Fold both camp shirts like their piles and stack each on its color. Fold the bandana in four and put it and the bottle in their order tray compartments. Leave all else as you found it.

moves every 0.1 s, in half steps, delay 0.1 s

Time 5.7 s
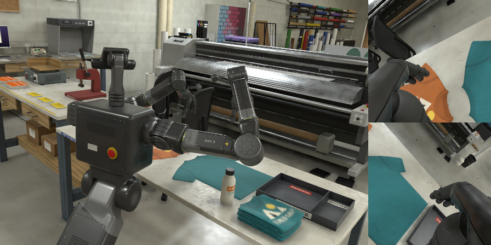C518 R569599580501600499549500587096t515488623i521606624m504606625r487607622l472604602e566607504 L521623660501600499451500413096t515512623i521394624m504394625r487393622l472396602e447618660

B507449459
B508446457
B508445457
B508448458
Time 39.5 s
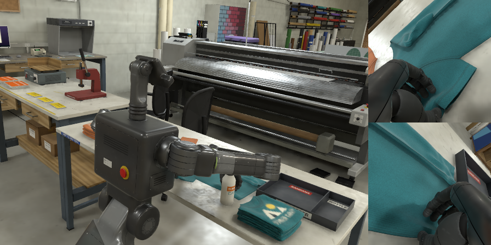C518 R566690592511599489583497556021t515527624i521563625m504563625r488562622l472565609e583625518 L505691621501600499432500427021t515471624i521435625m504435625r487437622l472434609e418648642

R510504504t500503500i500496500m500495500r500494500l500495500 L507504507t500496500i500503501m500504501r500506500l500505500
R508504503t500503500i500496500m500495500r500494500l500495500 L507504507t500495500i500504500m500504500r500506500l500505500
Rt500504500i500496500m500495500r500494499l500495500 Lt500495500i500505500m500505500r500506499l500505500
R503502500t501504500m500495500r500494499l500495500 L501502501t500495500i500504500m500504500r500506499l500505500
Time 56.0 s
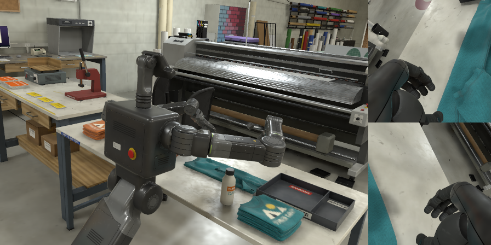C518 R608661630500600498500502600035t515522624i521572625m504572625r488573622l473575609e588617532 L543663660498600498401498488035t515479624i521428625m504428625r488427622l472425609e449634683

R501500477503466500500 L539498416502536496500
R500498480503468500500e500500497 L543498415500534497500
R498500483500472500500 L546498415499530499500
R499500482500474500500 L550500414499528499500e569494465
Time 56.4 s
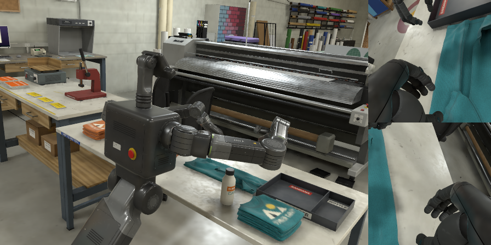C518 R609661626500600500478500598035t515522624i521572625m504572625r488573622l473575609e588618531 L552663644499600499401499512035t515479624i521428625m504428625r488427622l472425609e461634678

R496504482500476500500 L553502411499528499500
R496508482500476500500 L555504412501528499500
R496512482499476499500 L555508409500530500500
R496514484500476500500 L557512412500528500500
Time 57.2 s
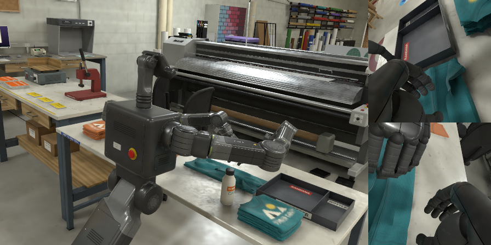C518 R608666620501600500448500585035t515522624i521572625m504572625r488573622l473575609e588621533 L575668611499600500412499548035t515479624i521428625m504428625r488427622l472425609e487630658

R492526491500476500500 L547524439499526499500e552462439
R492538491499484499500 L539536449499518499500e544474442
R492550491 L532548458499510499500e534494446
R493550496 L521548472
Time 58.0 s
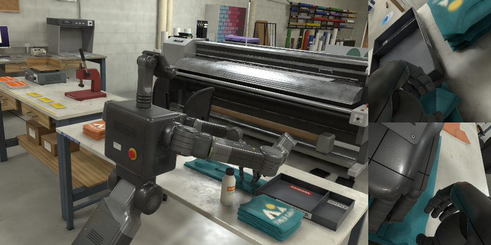C518 R607680618500600500436500577035t515522624i521572625m504572625r488573622l473575609e587627534 L587681596499600500421499562035t515479624i521428625m504428625r488427622l472425609e497628643

hold
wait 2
R499496501 L497498503
hold
R496496501
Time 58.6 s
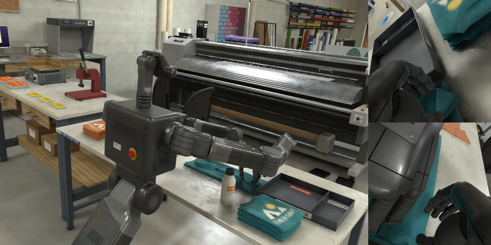C518 R607680618501600500436500577035t515522624i521572625m504572625r488573622l473575609e587627535 L587681596499600500421499561035t515479624i521428625m504428625r488427622l472425609e497628643

hold
hold
hold
R497500500 L497500500
R497504500 L497504500
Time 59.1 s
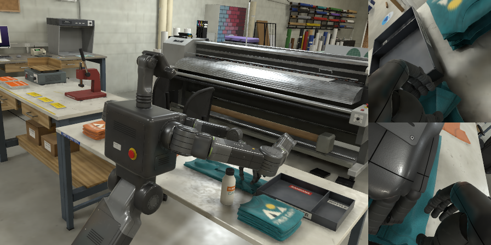C518 R606680618501600500436500577035t515522624i521572625m504572625r488573622l473575609e587627534 L587681597499600500421499561035t515479624i521428625m504428625r488427622l472425609e497628643

R497508497 L499508499
R497510497 L497510497
R497510497 L497512497
R499510499 L496512498
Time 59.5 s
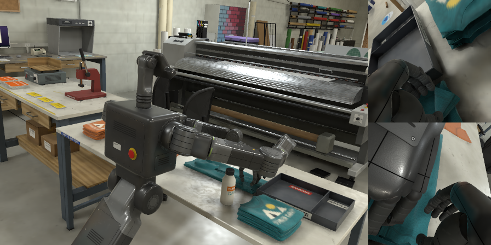C518 R607682617501600500437500577035t515522624i521572625m504572625r488573622l473575609e586628534 L587684596499600500421499561035t515479624i521428625m504428625r488427622l472425609e497629643

R499510499 L497510500
R499510499 L497510500
R497510500 L497510500
R497510500 L497510500
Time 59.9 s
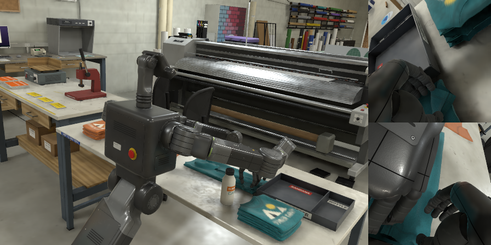C518 R607685617501600500436500577035t515522624i521572625m504572625r488573622l473575609e586629535 L587686596499600500421499561035t515479624i521428625m504428625r488427622l472425609e497631642

R499510499 L499510499
R499510499 L499510499
R499510499 L499512499
R499506499 L497508500
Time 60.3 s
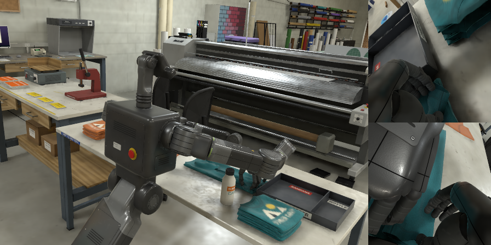C518 R607687617501600500436500577035t515522624i521572625m504572625r488573622l473575609e586630535 L587689596499600500421499561035t515479624i521428625m504428625r488427622l472425609e497632641

R499502499
hold
hold
R497498500 L497500500
R497500500 L497502500
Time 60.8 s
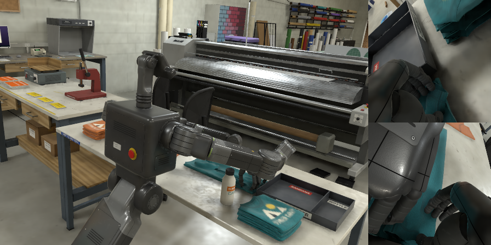C518 R607688617501600500436500577035t515522624i521572625m504572625r488573622l473575609e586630535 L587689596499600500421499561035t515478624i521428625m504428625r488427622l472425609e497632641

R497504500 L496504498
R497504500 L496504498
R497506500 L497506500t500500501
R497506500 Li499500501
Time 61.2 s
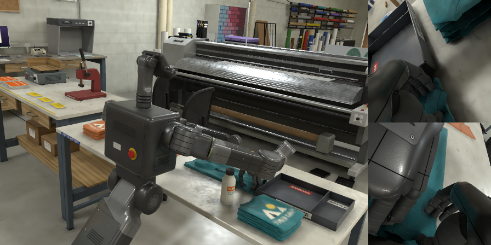C518 R607689617501600500436500577035t515522624i521572625m504572625r488573622l473575609e586631535 L587690596499600500421499561035t515478624i521429625m504428625r488427622l472425609e497633640

hold
Li500499501
hold
Ri500501501
Rm500501501
Rt500502500i500498500m500498500r500497500l500498500 L496504501t500496500i500504500m500503500r500503500l500503500
R496504501t500504500i500494500m500495500r500495500l500496500 L494504503t500493500i500506500m500505500r500506500l500505500
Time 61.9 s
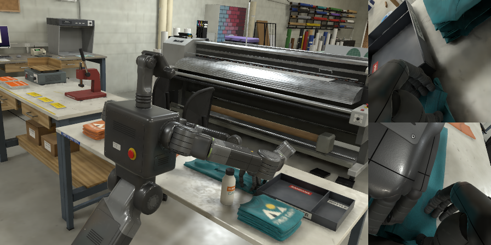C518 R607689617501600500437500577035t515521624i521571626m504572625r488573622l473574609e586631535 L587690596499600500421500561034t515478625i521429626m504428625r488427622l472426609e497633640

R493504504r500495500l500495500 L491504505i500506500m500505500l500505500
R490504507t500504500i500494500m500495500r500495500l500495500 L488504508t501493500i500507500m500505500r500506500l500505500
R490504507t500504500i500494499m500496500r500495500l500495500 L488504508t501494499i500507499m500505500r500506500l500505500
R490506507i500494500m500496500r500495500l500495500 L488504508t500494499i500507499m500505500r500506500l500505500
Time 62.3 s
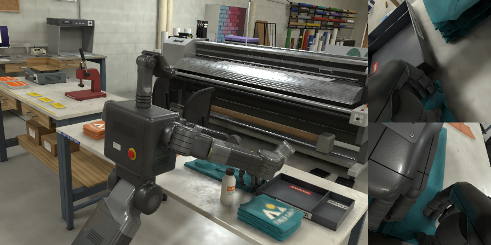C518 R606689618501600500437500577025t515525624i521564625m504566625r488566622l472569609e586631536 L586690597499600500421500561021t515471625i521436626m504434625r488435622l472432609e496633642

R490504507t500504500i500495500m500496500r500495500l500495500 L488504508t500495500i500507500m500505500r500506500l500505500
R490504507t500504500i500495500m500496500r500495500l500495500 L488504508t500496500m500505500r500506500l500505500
R490504507t500504500i500495500m500496500r500495500l500495500 L488504508t500496500i500507500m500505500r500506500l500505500
Rt499505500i500495500m500496500r500495500l500494500 Lt500495500i500509499m500506500r500506499l500505500
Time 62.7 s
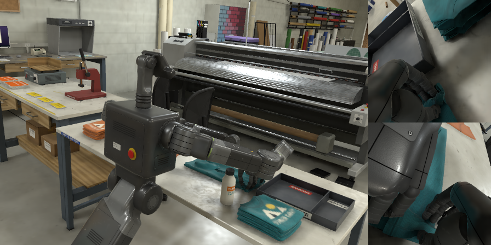C518 R605689619501600500437500577015t516528624i521558625m504560625r488560622l472562609e585631537 L585690598500600500421500561011t515466625i521441627m504440626r488442622l472439609e495633644

Rt499505500i500495500m500496501r500495500l500494500 L493506504t500494500i500509499m500506500r500506499l500505500
Rt499506500i500495500m500496501r500495500l500494500 Lt501493499i500503498m500506499r500505500l500505500
R497506500t500506500i500494499m500495500r500495500l500494500 Lt501497499m501507499r500504500l501505500
Rt500507499i500493498m500494499r500495500l500494500 Lm501507499r500504500l501506500
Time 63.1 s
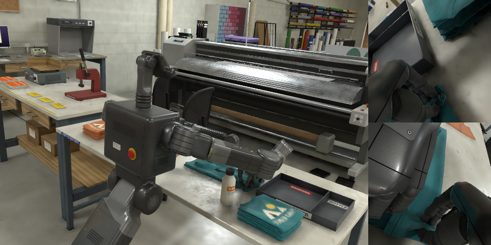C518 R605689620501600500437500577008t515531625i521553626m504555626r488553622l472554610e585631537 L584690598500600500421500561005t514465625i522445627m503445626r488449622l472445609e495633645

Rt500503499m500494499r500494500 Lm500507499l500505500
Rm500494500 Lt501493498i499503499m500503498
Rt500505499i500499500m500496500 Lt501488497i499505499
Rt500510498i499497499m500499499 Lt501485496i499507498m501503497
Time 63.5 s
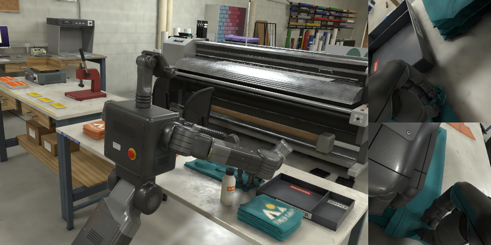C518 R605689620501600500436500577005t515531625i521550625m504550626r488547622l472550609e585631537 L584690598500600500421500561005t515465625i521444626m503447626r488453622l472451609e495633644

Rt500515497i499494498m500499498
Rt501516496i499493498m500497498
Lm500505498
Rt501515496i499492497
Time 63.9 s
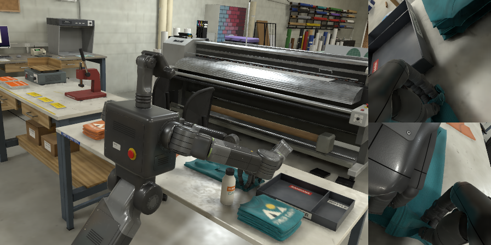C518 R605689620501600500437500577003t515533625i521550626m504551626r488547622l472549609e585631537 L584690598499600500421500561003t514464625i521444626m504446626r488453622l472451609e495633645

hold
R496502501t502523492i499489496m501494497 L496500504t502480493i499511496m501507497
R493492504499498501500t503532487i499484493m501491495 L493492507t504471487i499516493m501509495
R487480510t504534486 L488480511t504470486i499517493m501510495
R478464518499498499500i499483492 L484466515497500500500t504470486
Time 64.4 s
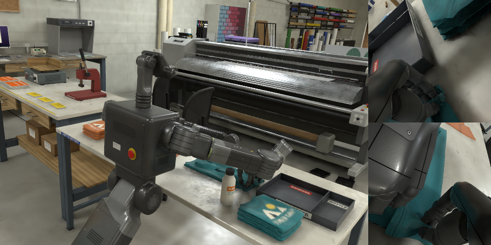C518 R604689620500600500436501577002t514534625i519550626m504551626r488547622l472549609e586631537 L584689599499600500421499561002t514462625i520445626m504446626r488453622l472451609e494633646

R471450525m501490495 L474452519496498498500
R467446526497500497500t504532486 L467446523496498496500
R463448527497500497500 L463446527496500496500
R460452530496500496500 L461450529496500496500
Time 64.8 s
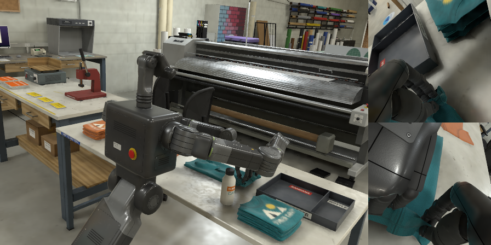C518 R599680625502600498436502577001t515535625i521551626m506552626r488547622l472549609e586627539 L579681602501600498421502561001t514461624i520444626m504446626r488453622l472451609e490630655

R458452531496500496500 L460452530494500497500
R457450533496500496500 L458452531496500496500e463482549
R458450531496500496500 L458454534496500496500e462482547
R458452531496500496500 L458454531496500496500t504472487e462484544
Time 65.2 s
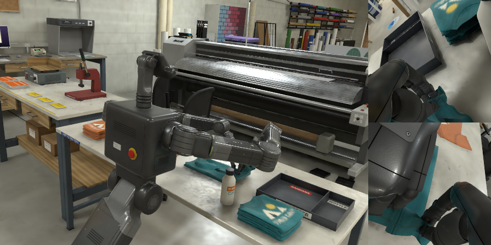C518 R592671631505600496436506577001t516535625i521551626m506552626r488547622l472549609e587623543 L572672608504600495421506561001t514461624i520444626m504446626r488453622l472451609e482627665

R458454531496500496500e501472530 L457456533493500496500e458492543
R457454533493500493500 L455456531490502493500e452496543
R457454533492500491500 L454456536490500490500
R457454536492500491500 L455458534490500490500
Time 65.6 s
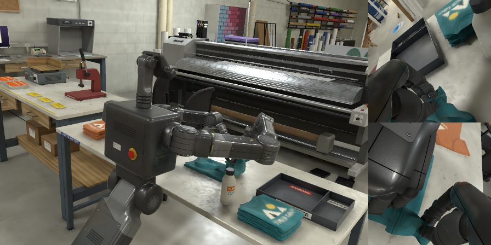C518 R584663637508599492436512576001t516535625i521551626m506552626r488547622l472549609e586618549 L564664614508599490421513561001t514461624i520444626m504446626r488453622l472451609e473625673

R457456536492500491500 L455458537490500490500
R457456536492500491500 L457458536489500491500
R457460533492500491500 L455458534490500490500
R458462531492500491500 L457460533492500491500
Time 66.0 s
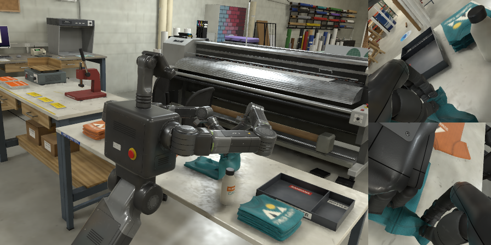C518 R577655643514598486437519575001t516535625i521551626m506552626r488547622l472549609e584613558 L557656621515598484422522559000t514460624i520444626m504446626r488453622l472451609e461626680

R465466527493500493500 L464466529493502493500
R471474522494500494500 L474474522493500496500
R483484514496500496500 L486482514496500496500
R491492505 L493490504
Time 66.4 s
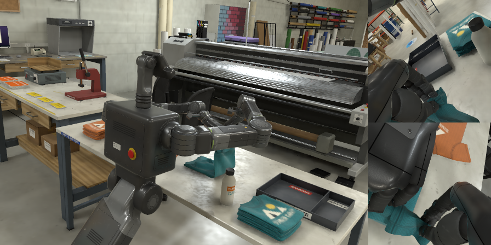C518 R571649648518597482438526574001t515535625i521551626m506552626r488547622l472549609e582609565 L551650626520596480424528558000t514460624i520444626m504446626r488453622l472451609e454627683

L497496500
hold
hold
hold
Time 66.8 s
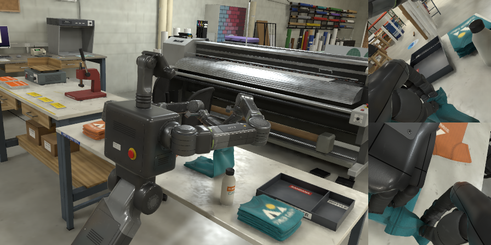C518 R570649649519596482438526574001t515535625i521551626m506552626r488547622l472549609e581608565 L550649626521596479424529558000t514460624i520444626m504446626r488453622l472451609e454627683

hold
L499498499
R499500499
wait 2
L499498499
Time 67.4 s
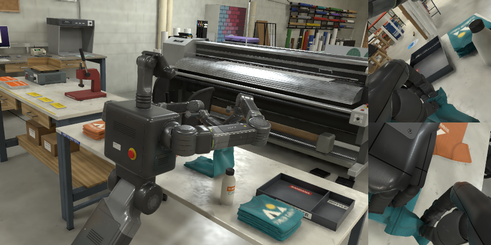C518 R570649649519596482438526574001t515535625i521551626m506552626r488547622l472549609e582609565 L550650626521596479424529558000t514460624i520444626m504446626r488453622l472451609e454627683

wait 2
R491500503499500499500 L493502504497500497500
R483504511497500494500 L484506510496500496500
R473510521495500491500 L473514521493500493500
R464514529493500490500e479490542 L464518529490500490500
R458520534490500490500e473490550 L458524534488500487500
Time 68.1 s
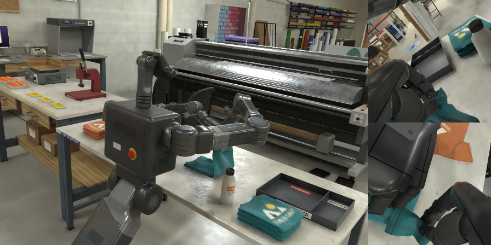C518 R567650651522595479439530574001t515535625i521551626m506552626r488547622l472549609e579608570 L548651629524594476425533557000t514460624i520444626m504446626r488453622l472451609e447631684

R455522537489500488500 L457526536486500486500e429540504
R455524537490500487500 L457530536486502488500
R455522534490500487500 L458530537488502487500
R458528531490500487500 L458532534488500487500
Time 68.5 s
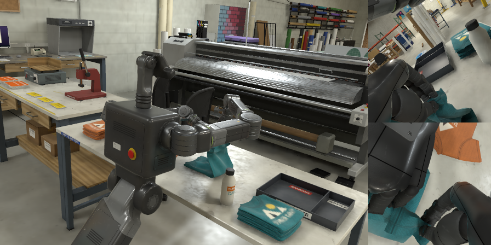C518 R559655658529592473442540571001t515535625i521551626m506552626r488547622l472549609e573607580 L540656636532589468429545554000t514460624i520444626m504446626r488453622l472451609e433639685

R460530530490500487500 L458532531488500487500
R460532530492500488500 L460532530489500488500
R460530530492500491500 L460534530490500490500
R461532529493500493500 L461536529492500491500
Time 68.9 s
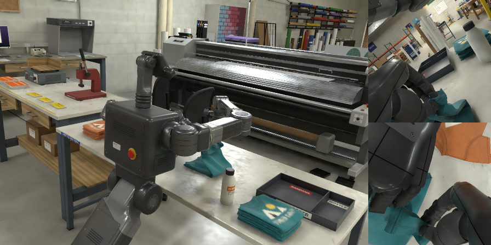C518 R552661664536587467446548569001t515535625i521551626m506552626r488547622l472549609e564608590 L532663642539584462433555550000t514460624i520444626m504446626r488453622l472451609e421647681

R463534527493500493500 L464536529490500493500
R464538526493498493500 L465538530490500493500
R465542525493498493500 L465540530492500491500e462524481
R468542525496500493500 L467542526493500493500e467520479
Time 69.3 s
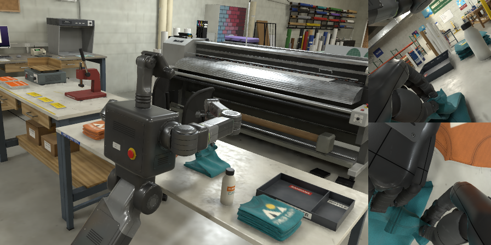C518 R545668670541583463448555566001t515535625i521551626m506552626r488547622l472549609e554612598 L525670648544579456436561546000t514460624i520444626m504446626r488453622l472451609e413653677

R470544523496500493500 L468544522493500493500e472520479
R471542522497500494500 L473542518494500494500
R474544519496500496500 L477542516496500496500
R480534516497500497500 L483534514497500497500
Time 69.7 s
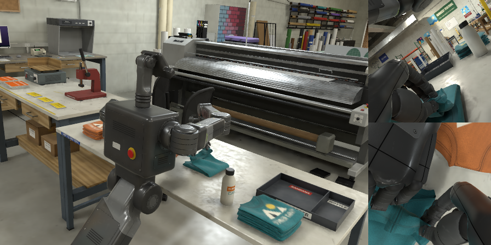C518 R539677675544581460450559564001t515535625i521551626m506552626r488547622l472549609e544616604 L519678652548574453439566544000t514460624i520444626m504446626r488453622l472451609e408656673

R487524510 L488524508
R494510503 L494512503
R499502499
hold
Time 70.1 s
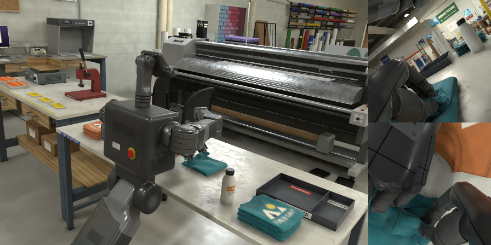C518 R537681677545580459451560563001t515535625i521551626m506552626r488547622l472549609e539618606 L517683654548573452440567543000t514460624i520444626m504446626r488453622l472451609e407658672

R500498497
hold
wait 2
R502498496 L503496497
hold
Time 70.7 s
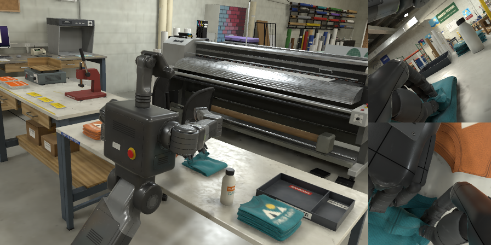C518 R537681677545580459451560563001t515535625i521551626m506552626r488547622l472549609e539618606 L517683654548574452440567543000t514460624i520444626m504446626r488453622l472451609e407658672

hold
hold
R496496498m499490495 L492498500501500499500
R490494501503500503500t502523491i499490496m499496497r499506500l499505500 L486496502503502500500t503482492i500511495m500505496r499495501l499495501
R483492508508500509500t500505497i500506500m498508499r499513500l499512501 L479494509507502504500t501500498i501498498m500494498r499485501l499488501
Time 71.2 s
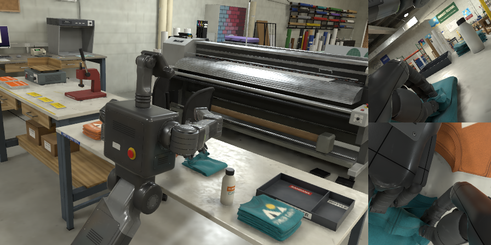C518 R537681677544580459451560563001t515535625i521551626m505552626r488547622l472550609e539618606 L517683655549574453440567543000t515460624i520444626m504446626r488453622l472451609e406658672

R480492514514500514500t500492499i499514500m499511498r499520500l500518500 L478490512508500509500t501513500i501489499m500488499r500482500l500482500
R481492515517500517500t500488500i499517499m499514499r500516500 L478492515511500512500t500516501i501488500m501487500r501488499
R484490512519500520500t500487501i499514499m500511500l501507499 L483490514512498513500t500514501i500490500r501491499l501494499
R493486504518500519500t500495500i500506499m500506500r501503500l501505499e542500477 L486488511512494516500t500506501i500497500m500497500l501495499
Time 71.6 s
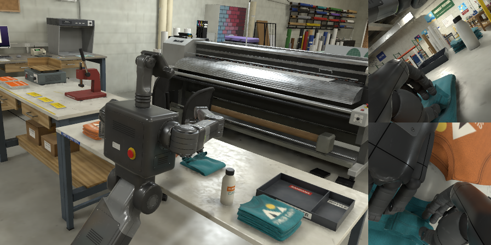C518 R533680680537587466446549568023t515528624i521566625m504565625r487567622l472567610e543619604 L513682658544579457437561547024t515472624i521433625m504433625r488435622l472433610e403653675

R502484496517502517500i500501500m500501500l501503500e547498474 L488486508512488519500t500501500
R509478492515500516500i500499500 L489482505511484520500
R513476490515500516500 L489478505511482520500
R520472492515500516500i500499500 L489472503511482520500
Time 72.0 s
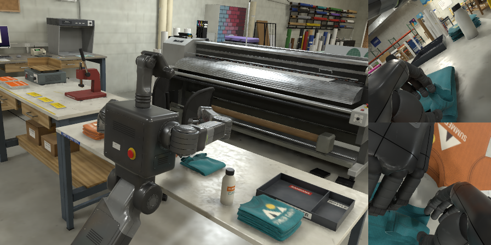C518 R533678681526594476441535573029t515525624i521569625m504568625r488568622l473571609e553619599 L510680660537587466426549546029t515475624i521432625m504431625r488431621l473429609e399645678

R524468491515500516500 L490468501511484520500
R530462488515500516500 L490462501511484520500
R536458483515500516500 L492460500509484521500
R542454480515500516500 L493458498511482523500e502454517
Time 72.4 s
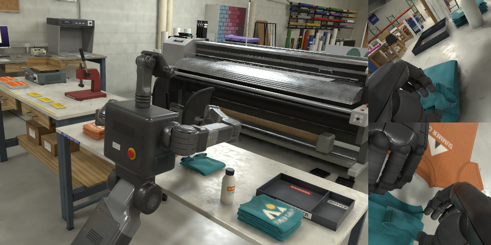C518 R537672680516598486438521576028t515525624i521568625m504568625r488568622l473571609e562619592 L508674661528593476415535540028t515475624i521432625m504431625r488431621l473429609e398637681

R546452476515500516500 L494456497509482521500
R552450473515500516500 L494452497511484520500
R553452469514500514500 L493456496509486519500
R547460471510500513500 L496462496508488514500
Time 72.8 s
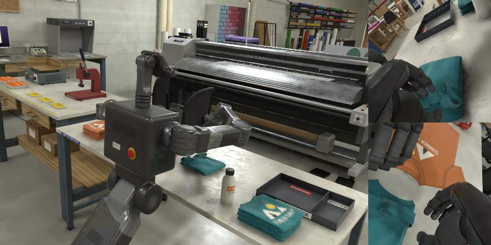C518 R546663676506600496437507577028t515525624i521568625m504568625r488568622l473571609e570620582 L506666662516598485407520532028t515475624i521432625m504431625r488431621l473429609e400630683

R537470478505500509500 L500472494505490511500
R519482488 L502482496
hold
hold
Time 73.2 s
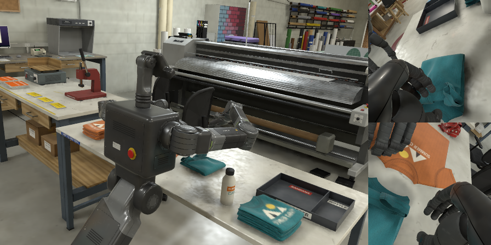C518 R552658673501600500436501577028t515525624i521568625m504568625r488568622l473571609e573620579 L505662662511599489405513527028t515475624i521432625m504431625r488431621l473429609e401628685

hold
R500498497
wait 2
L500498494
hold
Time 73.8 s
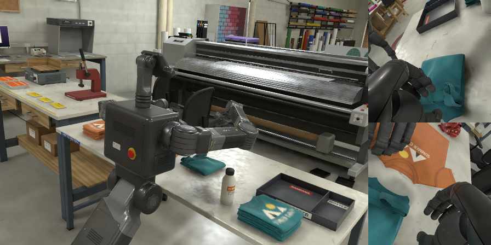C518 R552658673501600499436501577028t515525624i521568625m504568625r488568622l473571609e573619579 L505662662511599489405513527028t515475624i521432625m504431625r488431621l473429609e401628685

hold
hold
B500500501
B498496507
B495489520
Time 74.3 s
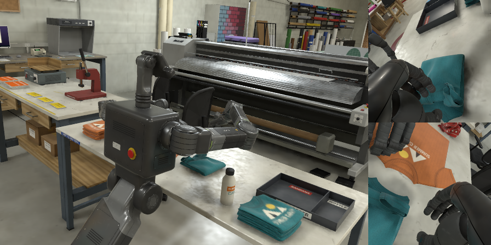C518 R551658673501600499436501577028t515525624i521568625m504568625r488568622l473571609e573619579 L505662661511599489405513527028t515475624i521432625m504431625r488431621l473429609e401628684

L500498494 B491480535
B488472549
B485465560
B484460568
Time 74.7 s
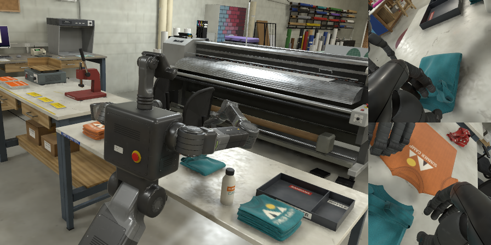C518 R541658673501600500426501568028t515525624i521568625m504568625r488568622l473571609e576620583 L497662655512599490402513514028t515475624i521432625m504431625r488431621l473429609e391628664

B483457573
B482455578
B482456577
B483458573
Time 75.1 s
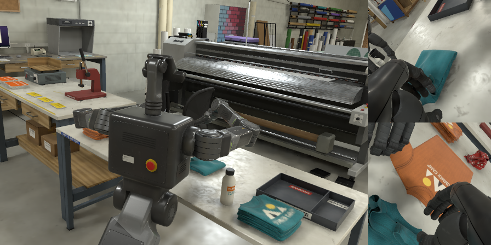C518 R525658670501600500413501550028t515525624i521568625m504568625r488568622l473571609e577620590 L486662643514599493401513492028t515475624i521432625m504431625r488431621l473429609e380628629

B485462565
B487467556
B489474546
B492482532
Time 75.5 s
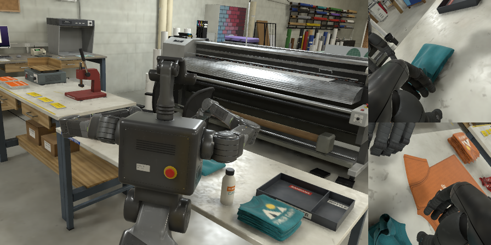C518 R514658666501600500406501535028t515525624i521568625m504568625r488568622l473571609e578619596 L479662632515599496404513476028t515475624i521432625m504431625r488431621l473429609e377628601

B496491516
hold
hold
R510498498t500496500i500504500m500504500r500505500l500504500 L504498501500494500500t500504500i500496500m500496500r500496500l500496500 B500500500
